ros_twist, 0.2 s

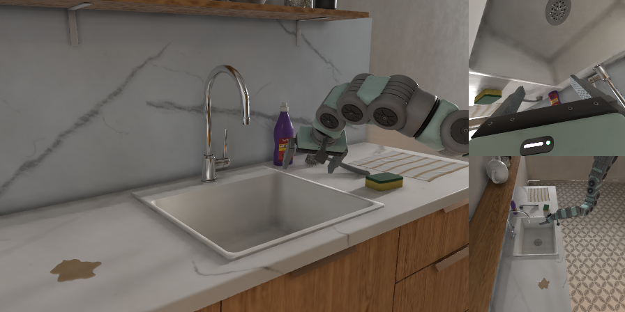R 570 136 282, 64 -34 -69, 56 82 12, 110. Base. Camera -174 908 569, 79 -57 -24, -58 -81 -1

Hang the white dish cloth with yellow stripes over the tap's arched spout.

twist: {linear: {x: 0.000, y: 0.000, z: 0.000}, angular: {x: 0.00, y: 0.00, z: 0.00}}
gripper: {position: 0.110}
cmd_vel: {linear: {x: -0.180, y: -0.129}, angular: {z: 0.00}}
